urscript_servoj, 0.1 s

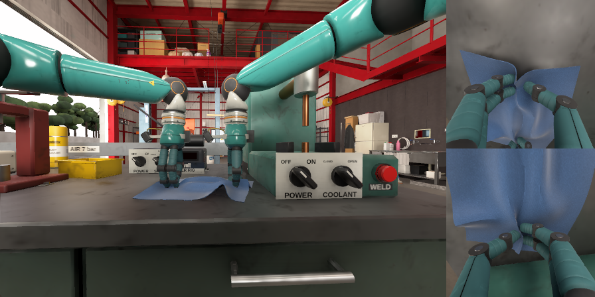R joints 138 45 -106 85 113 -71 66, 563 -51 837, 3 0 -100, 100 -8 3, 0, tips 0 -9 142, 12 7 144, -12 9 144. L joints 115 51 -72 84 -86 93 54, 576 109 837, -2 0 -100, 100 -8 -2, 12, tips 0 13 142, 12 -16 145, -12 -16 144. Torso joints 338. Camera 179 -4 930, 100 -4 -2, -4 -100 0
servoj([2.4172, 0.7877, -1.8544, 1.4894, 1.9721, -1.2371, 1.1566]) # right
rq_move(255) # right
set_thumb([0.000, -0.009, 0.142]) # right
set_index([0.012, 0.007, 0.144]) # right
set_middle([-0.012, 0.009, 0.144]) # right
servoj([2.0139, 0.8964, -1.2598, 1.4607, -1.4992, 1.6233, 0.9359]) # left
rq_move(230) # left
set_thumb([0.000, 0.013, 0.142]) # left
set_index([0.012, -0.016, 0.145]) # left
set_middle([-0.012, -0.016, 0.144]) # left
set_torso([0.338])

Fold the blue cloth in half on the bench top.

servoj([2.4115, 0.7848, -1.8573, 1.4876, 1.9687, -1.2315, 1.1567]) # right
set_thumb([0.000, 0.006, 0.135]) # right
set_index([0.012, -0.003, 0.139]) # right
set_middle([-0.012, -0.003, 0.139]) # right
servoj([2.0180, 0.8984, -1.2577, 1.4612, -1.4956, 1.6281, 0.9362]) # left
rq_move(222) # left
set_thumb([0.000, 0.017, 0.144]) # left
set_index([0.012, -0.017, 0.146]) # left
set_middle([-0.012, -0.017, 0.145]) # left
